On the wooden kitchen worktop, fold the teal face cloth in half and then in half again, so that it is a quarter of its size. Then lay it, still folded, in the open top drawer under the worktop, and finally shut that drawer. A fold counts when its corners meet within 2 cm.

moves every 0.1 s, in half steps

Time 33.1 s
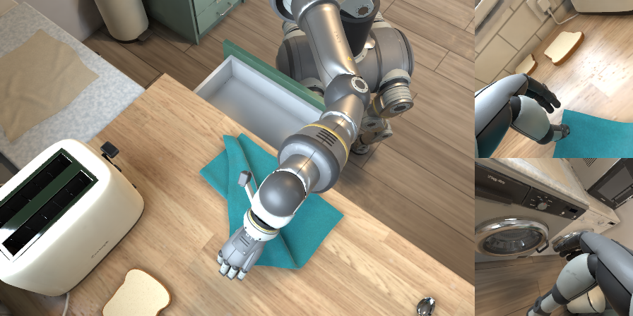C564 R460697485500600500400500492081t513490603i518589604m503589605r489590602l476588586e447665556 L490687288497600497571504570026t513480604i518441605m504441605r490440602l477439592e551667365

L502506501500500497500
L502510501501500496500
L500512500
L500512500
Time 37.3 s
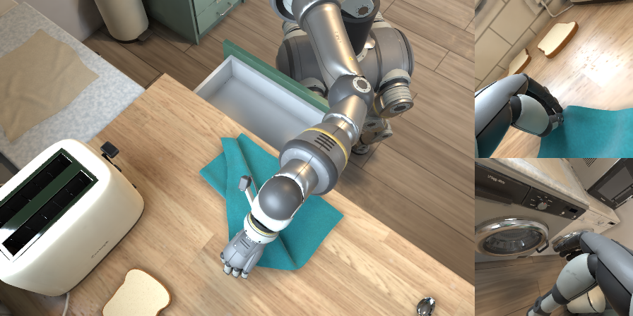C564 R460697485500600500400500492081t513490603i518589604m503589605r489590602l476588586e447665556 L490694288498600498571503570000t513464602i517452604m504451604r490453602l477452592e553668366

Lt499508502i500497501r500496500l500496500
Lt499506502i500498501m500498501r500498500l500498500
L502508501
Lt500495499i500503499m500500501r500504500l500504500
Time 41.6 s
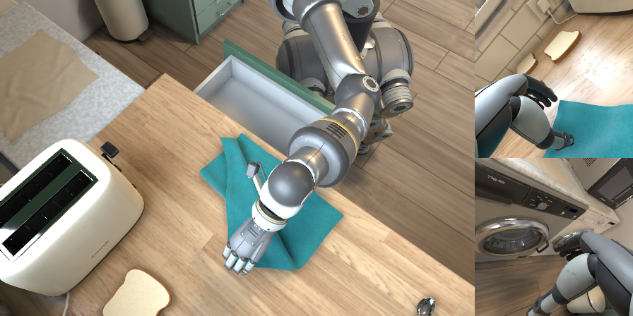C564 R460697485500600500400500492081t513490603i518589604m503589605r489590602l476588586e447665556 L494686291497600497571504570051t512492605i517429605m503429605r489428602l477427591e557669367

L497508495504500498500
L495510493503500497500
L494510495
L497510495
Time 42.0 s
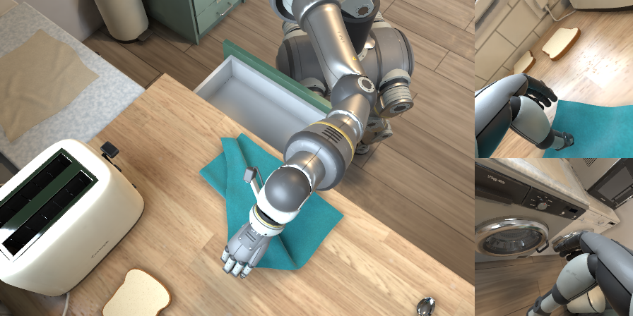C564 R460697485500600500400500492081t513490603i518589604m503589605r489590602l476588586e447665556 L493688290498600498571502570051t512492605i517429605m503429605r489428602l477427591e555668366

L497512495
L495512493
L495510493
L497508495
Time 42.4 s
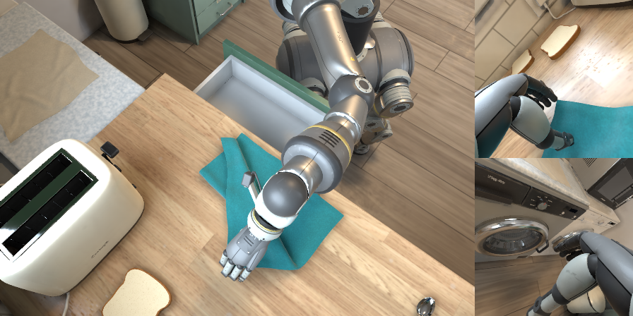C564 R460697485500600500400500492081t513490603i518589604m503589605r489590602l476588586e447665556 L492691288498600498571502570051t512492605i517429605m503429605r489428602l477427591e553668366

L497508497
L497510500
L500510500
L503510500
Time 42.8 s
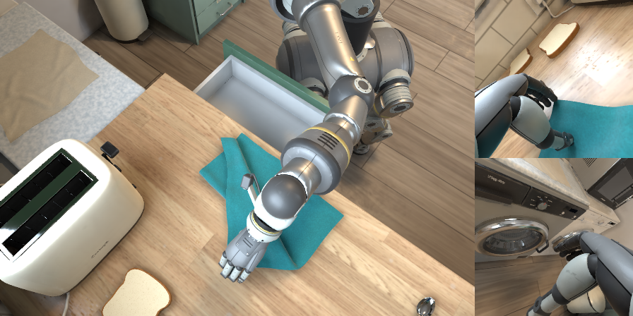C564 R460697485500600500400500492081t513490603i518589604m503589605r489590602l476588586e447665556 L492692288498600498571502570051t512492605i517429605m503429605r489428602l477427591e553669366

L502510501
L499510502
L500510500t500501500
L500500500
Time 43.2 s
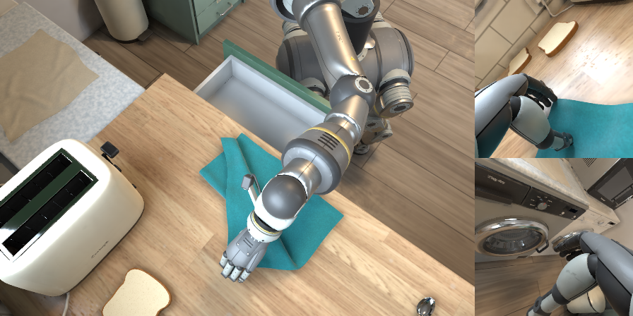C564 R460697485500600500400500492081t513490603i518589604m503589605r489590602l476588586e447665556 L492693289498600498571502570050t512491605i517429605m503429605r489428602l477427591e554669366

hold
Lt501502500
hold
hold
Lt501501500
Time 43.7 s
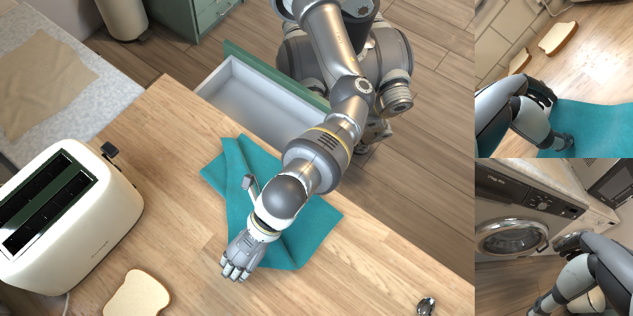C564 R460697485500600500400500492081t513490603i518589604m503589605r489590602l476588586e447665556 L492693289498600498571502570052t512493605i517429605m503429605r489428602l477427591e554669366

hold
L500504500
hold
L500504500
L498506499
Lt501500500
L500506500t501498500i500502500m500502500r500502500l500502500
L502506501t501489500i500505500m500503500r500506500l500505500
L504506501t502474496i500513499m500507499l500505500
